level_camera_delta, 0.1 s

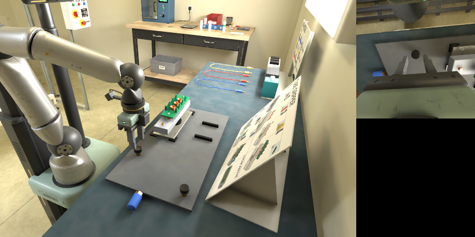R -126 455 572, 0 100 0, 38 0 93, 42. Camera 529, 1 54 84, 100 -2 0

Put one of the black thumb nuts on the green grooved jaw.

R501514500500500500500
